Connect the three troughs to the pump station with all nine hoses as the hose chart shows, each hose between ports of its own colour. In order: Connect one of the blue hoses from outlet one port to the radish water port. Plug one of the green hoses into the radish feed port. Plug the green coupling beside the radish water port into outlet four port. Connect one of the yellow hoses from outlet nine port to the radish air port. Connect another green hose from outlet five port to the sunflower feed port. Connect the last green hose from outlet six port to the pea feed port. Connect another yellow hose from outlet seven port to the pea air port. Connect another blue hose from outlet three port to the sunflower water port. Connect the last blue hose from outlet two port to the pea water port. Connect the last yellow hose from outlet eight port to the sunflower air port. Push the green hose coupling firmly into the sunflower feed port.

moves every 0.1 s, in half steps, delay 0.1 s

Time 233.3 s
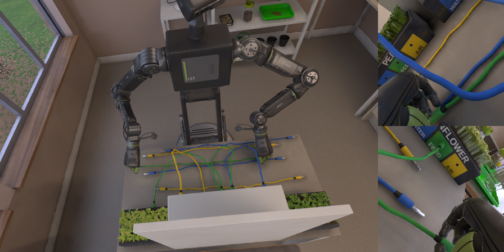C557 R412752355477597494507495400001t518535606i518557608m506545563r490542557l478541551e389709452 L572759366518598493500507600012t517472606i517433608m506457575r490460566l479461560e625689433

L501502513
L501506510
L501512507
Li500502500
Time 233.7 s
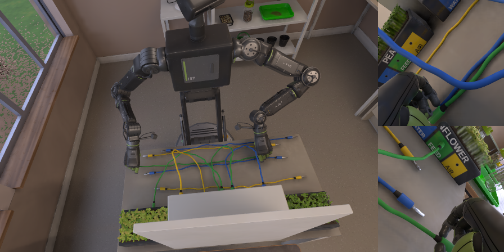C557 R412752355477597494507495400001t518535606i518557608m506545563r490542557l478541551e389709452 L572760368518598493500507600013t518472606i517433607m506457575r490460566l479461560e626688433

hold
Li500503502
hold
hold
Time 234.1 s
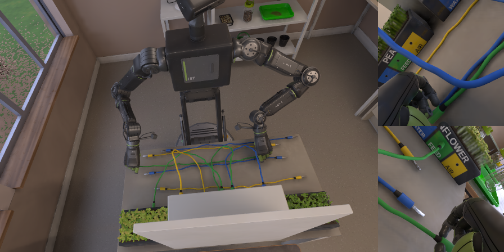C557 R412752355477597494507495400001t518535606i518557608m506545563r490542557l478541551e389709452 L572760368518598492500508600013t518472606i517433606m506457575r490460566l479461560e626688434

L500504508t500495500i500500502
L500500508i500499501
hold
L501502504
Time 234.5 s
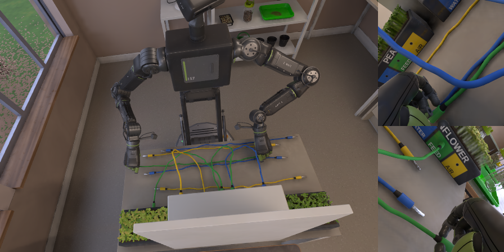C557 R412752355477597494507495400001t518535606i518557608m506545563r490542557l478541551e389709452 L572760369518598493500507600010t518469606i517431608m506457575r490460566l479461560e626688434

hold
Lt500499500i500501500
L501502501t500502499i500503499m500500499r500500499
L501500501t500496497i501508497m500500497r500500497l500500498
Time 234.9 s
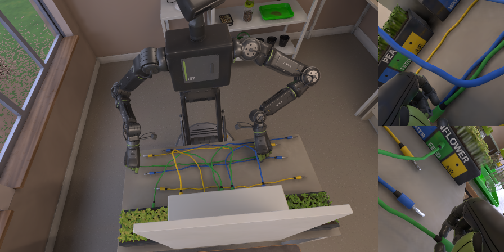C557 R412752355477597494507495400001t518535606i518557608m506545563r490542557l478541551e389709452 L572760369518598493500507600009t518467606i517431608m506457575r490460566l479461560e626688434

L501490501t500499500i500500501m499500500r500500499l499500500
L500478503501500499500t500499501i500497501m500500501r500500501
L497466500504500493500l500500501
L494464500507500490500t500500501
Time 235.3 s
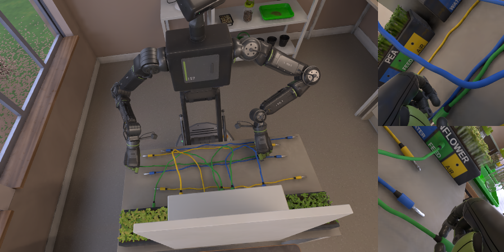C557 R412751355477597494507495400001t518535606i518557608m506545563r490542557l478541551e389709452 L572757369519598494500506600007t518466606i517431608m506457574r490460566l478461559e626687434

L494476500504500493500t500499500
Lt500498500
hold
Lt500499500
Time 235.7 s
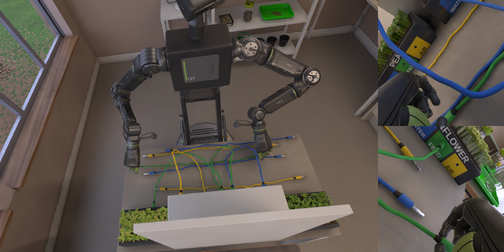C557 R412752355477597494507495400001t518535606i518557608m506545563r490542557l478541551e389709452 L571753369523597497500503600006t518465606i517431608m506456574r490460566l479461560e626687431

Lt500501500
Lt500501500
Lt500503499i500502499
Lt501496497i501509497m500500498r500500498l500500498
L501496501t500506500i500501500m499500500r500499500l501500500
L504482502501500504500i500500501m500500501r500500501l500500501
L510468502503500506500m500500501r500500501l500500501
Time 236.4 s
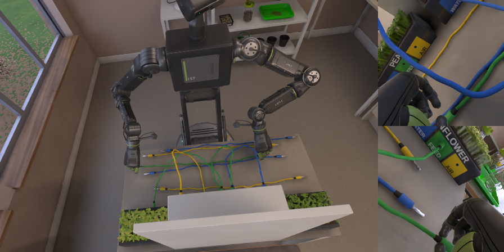C557 R412752355477597494507495400001t518535606i518557608m506545563r490542557l478541551e389709452 L571753369523597497500503600004t518465605i518436606m506457573r490460565l479461559e626687431

L511462500503500506500t500503501
L508466500503500506500
L504480502
hold
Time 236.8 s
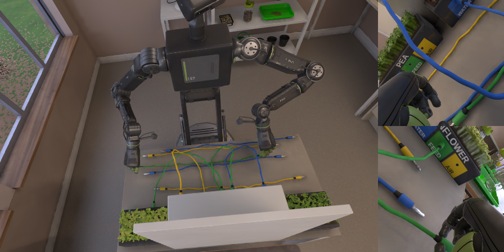C557 R412752355477597494507495400001t518535606i518557608m506545563r490542557l478541551e389709452 L573746369519598499500501600012t518472606i518434607m506457574r490460566l478461560e629682433

hold
hold
L497516500497492500500
L493534498493486501500
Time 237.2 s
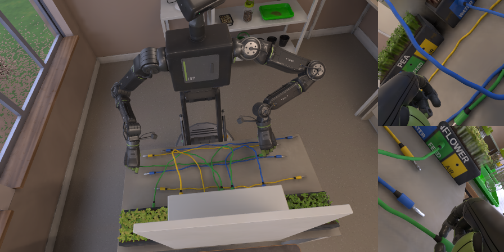C557 R412752355477597494507495400001t518535606i518557608m506545563r490542557l478541551e389709452 L573746369519598499499501600012t518472606i518434607m506457574r490460566l478461560e629681434

L490542498493484501500
L493540498493484498500
L494536500494488500500
L497530500
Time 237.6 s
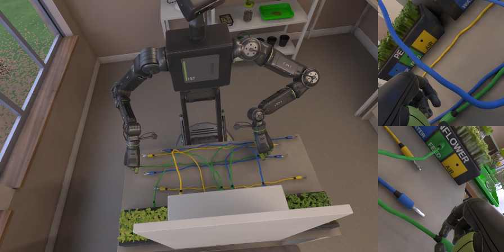C557 R412752355477597494507495400001t518535606i518557608m506545563r490542557l478541551e389709452 L572755368519598496487506599012t518472607i518434607m506457574r490460566l478461560e625689432

L500522500
L500516503e497502494
L500508506
L500500508
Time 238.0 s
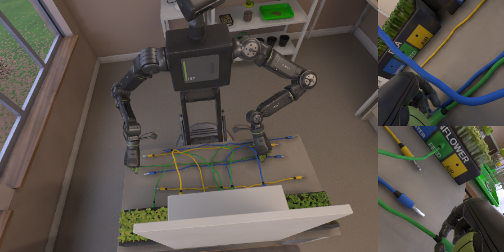C557 R412752355477597494507495400001t518535606i518557608m506545563r490542557l478541551e389709452 L571760369518598496486507599012t518472607i518434607m506457574r490460566l478461560e624691431

L500498511
L498500510
L498504507
L500508506
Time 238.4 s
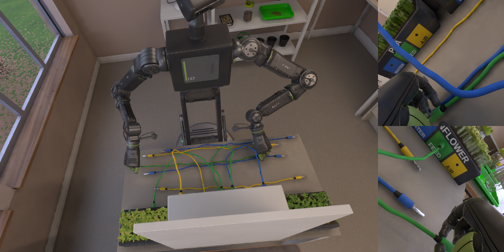C557 R412752355477597494507495400001t518535606i518557608m506545563r490542557l478541551e389709452 L571760370518598496486507599012t518472607i518433607m506457574r490460566l478461560e624691432

L500508506i500501501
hold
hold
Li500502502
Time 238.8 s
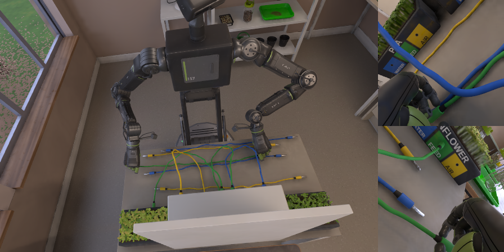C557 R412752355477597494507495400001t518535606i518557608m506545563r490542557l478541551e389709451 L571760370518598495486508599012t518472607i517433607m506457574r490460566l478461560e624691432

Lt500495500i500499501
L500506506
L500504506
hold
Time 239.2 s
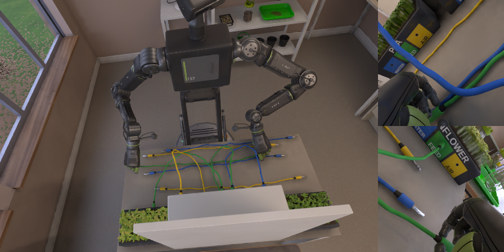C557 R412752355477597494507495400001t518535606i518557608m506545563r490542557l478541551e389709452 L571760370518598495486507599009t518468607i517432607m506457574r490460566l478461560e624691432

hold
Lt500502500
Lt500499498i500505499m500500499r500500499l500500499
Lt500499500i500504501m500500501r500500499l501500500
L500498503501500499500t500498500i500500501m500500501r499500500
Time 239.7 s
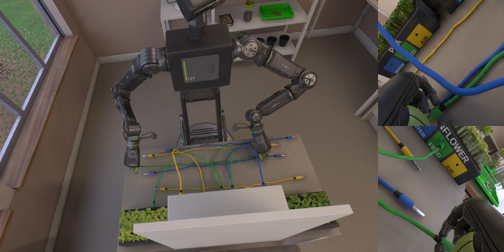C557 R412752355477597494507495400001t518535606i518557608m506545563r490542557l478541551e389709452 L571760370518598495486507599009t518468606i517432607m506457574r490460566l478461559e624691432

L500488506r500500501
L498474504504500496500i500499500
L497460500509500492500t500499500
L494466500509500492500
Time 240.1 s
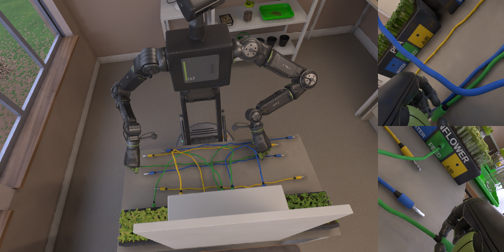C557 R412752355477597494507495400001t518535606i518557608m506545563r490542557l478541551e389709452 L571757371520598497486506599007t518466606i517432608m506457575r490460566l479461560e624691432

L497484500t500500499i500504499m500500499r500500499
Lt501493495i502511495m500500497r500500497l500500498
Lt500499500i501505500m500500499r500500499l499500500
Li500503502m500500501r500500501l500500501
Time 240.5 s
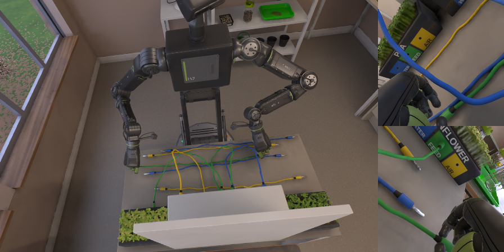C557 R412752355477597494507495400001t518535606i518557608m506545563r490542557l478541551e389709452 L570753371524597501487503599002t518464605i518437606m506457573r490460565l479461559e623691429

Li500502503l500500501
L499498501t499500501i500504500
Lt500498501i501505500
Lt500497500i501505500
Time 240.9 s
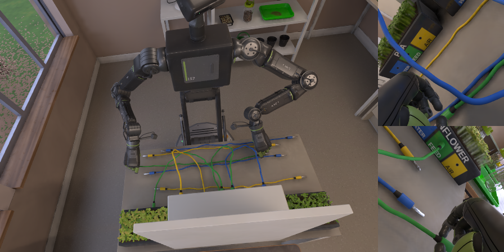C557 R412752355477597494507495400001t518535606i518557608m506545563r490542557l478541551e389709452 L570753371524597500487503599000t518464606i518441608m506457574r490460566l478461560e623691429

L503490500500500503500t500509501i499492500
L507474502500500506500
L511464503501500507500
L511466503504500507500t500503499
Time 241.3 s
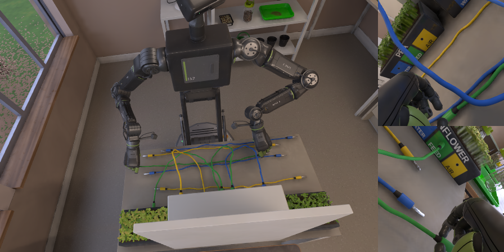C557 R412752355477597494507495400001t518535606i518557608m506545563r490542557l478541551e389709452 L571751371522598500486503599007t517469607i518437608m506457574r490460566l478461560e625689430

L507474502503500506500t500501499
L504486502
hold
hold
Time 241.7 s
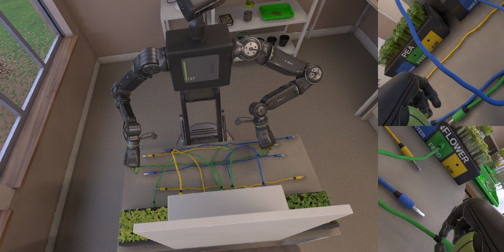C557 R412752355477597494507495400001t518535606i518557608m506545563r490542557l478541551e389709452 L572745371518598502486500599012t517472606i518434608m506457574r490460566l478461560e627684432

L497516497496492498500
L496534493493484498500
L495542491493482498500
L496540493493484498500
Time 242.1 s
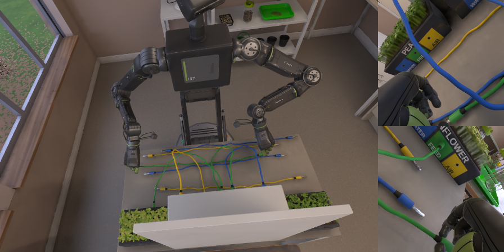C557 R412752355477597494507495400001t518535606i518557608m506545563r490542557l478541551e389709452 L572749370518598501481503598012t517472606i518434608m506457574r490460566l478461560e625688431

L497536497496490498500
L500530500497494500500e490512496
L500522500
L499514501
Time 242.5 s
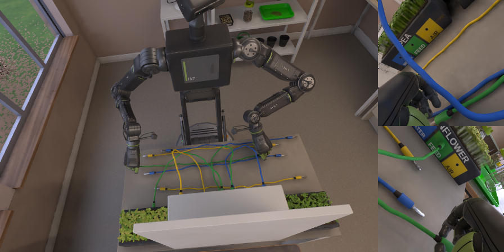C557 R412752355477597494507495400001t518535606i518557608m506545563r490542557l478541551e389709452 L572757369519598499472506596012t517472606i518434608m506457574r490460566l478461560e622694430

L500508506
L500502508
L500500511
L498500513
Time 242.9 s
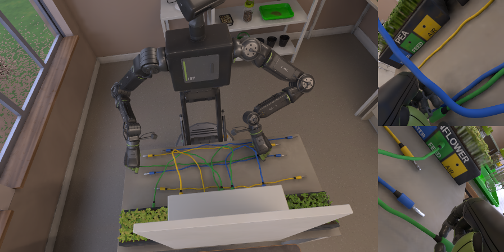C557 R412752355477597494507495400001t518535606i518557608m506545563r490542557l478541551e389709452 L571760370519598499472507596012t517472606i518434608m506457574r490460566l478461560e621694430

L498504510
L500508506
L500510503
hold
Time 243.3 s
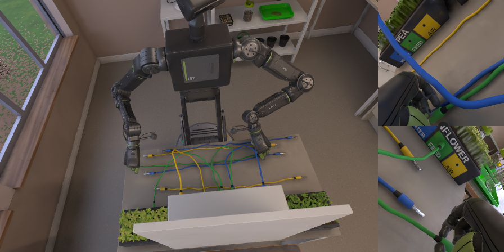C557 R412752355477597494507495400001t518535606i518557608m506545563r490542557l478541551e389709452 L571760371519598498472507596012t517472606i517434607m506457574r490460566l478461560e621695431

hold
L500506503t500495500i500499501
hold
L500504503
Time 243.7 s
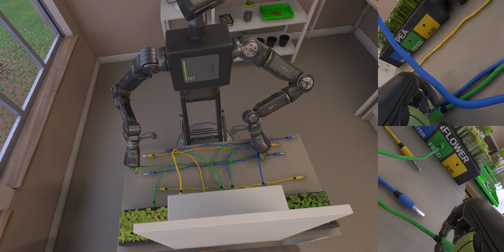C557 R412752355477597494507495400001t518535606i518557608m506545563r490542557l478541551e389709452 L571760371519598498472507596011t517471607i517433607m506457574r490460566l478461560e621695431

hold
L500504503t500499500
Lt500499500
Lt500501499i500502500
L500502503t501496497i501507498m500500498r500500498l501500498
L500492503503502500500t500498500i500504501m500499500r499500500l501500500
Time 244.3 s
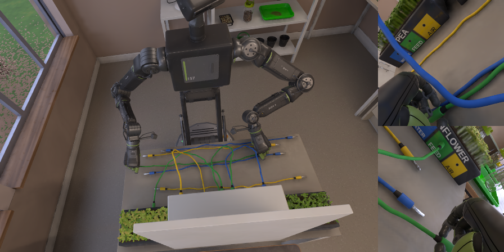C557 R412752355477597494507495400001t518535606i518557608m506545563r490542557l478541551e389709452 L571760371519598498472507596007t517467606i517433607m506457574r490460566l478461560e621695431

L498478504503504497500i500498501m500500501r500500501
L497464500506508494500m500500501r500500501l500500501
L494462500509512492500t500499501
L497474500506510494500
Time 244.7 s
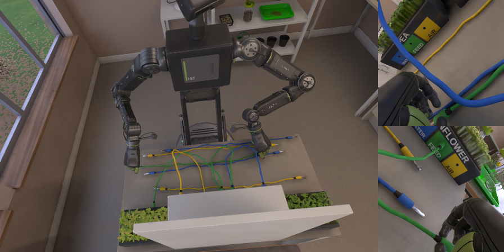C557 R412752355477597494507495400001t518535606i518557608m506545563r490542557l478541551e389709452 L571756372521598500475505597005t517465606i518433607m506456574r490460566l479461560e622693430

Lt500498500
hold
Lt500499500
hold
hold
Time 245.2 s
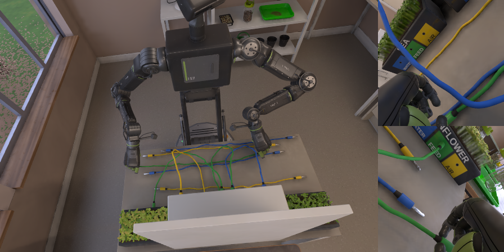C557 R412752355477597494507495400001t518535606i518557608m506545563r490542557l478541551e389709452 L571753372523597502480503598004t517463607i518432607m506456574r490460566l479461560e622692429

Lt500503499i500501500
Lt501497496i501508497m500500498r500500498l500500498
L500494500t501494495i501510496m500500497
L504480502501504504500t501497498i501506498m500500499
L508468503501506507500t499507502i499497502m500500501r500500501l500500501
L511464503501506507500t499512504i499493503m500500502
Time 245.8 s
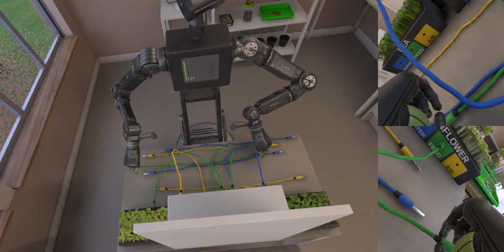C557 R412752355477597494507495400001t518535606i518557608m506545563r490542557l478541551e389709452 L571751372522598502481502598000t518459602i519441604m506457572r490460564l478461558e623691429

L507468502501506507500t499510503m500500502
L504482502r500500501
hold
Lt500501500
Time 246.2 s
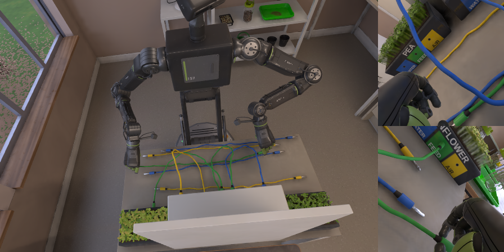C557 R412751355477597494507495400001t518535606i518557608m506545563r490542557l478541551e389709452 L572745372518598502484501599011t517471606i518434607m506457574r490460566l478461559e627685432

hold
L504498504501500501500t499508500i499493500
L518494522507504504500t497515506i497482509
L533490540513508507500t498519514i497474517
L544490555514510509500t499526516i499471514
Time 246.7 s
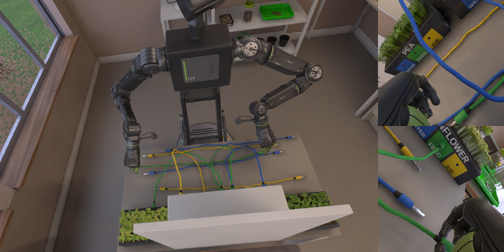C557 R412752355477597494507495400001t518535606i518557608m506545563r490542557l478541551e389709452 L574745374516599504486498599023t516479608i516426611m506457574r490460566l478461559e628682434

L551492559514510512500t503526510
L555498555512508510500t502517502i501491499
L554508545510506507500t499507499
L543530531t498503499
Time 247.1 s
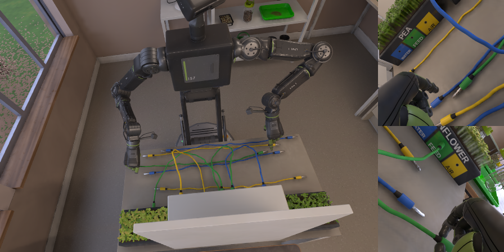C557 R412751355477597494507495400001t518535606i518557608m506545563r490542557l478541551e389709452 L584744386510599513493488599068t517509624i515397624m506457574r490460566l478461559e634665448

L528546515
L514546503
L504534499
L499516493
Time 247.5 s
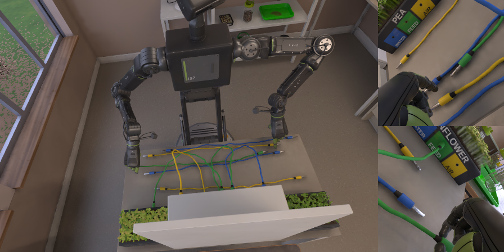C557 R412751355477597494507495400001t518535606i518557608m506545563r490542557l478541551e389709452 L591752390509598515495485599071t515512623i515395623m506457574r490460566l478461559e635661451

L498502486
L498496474500500500500
L498498463
L497498453
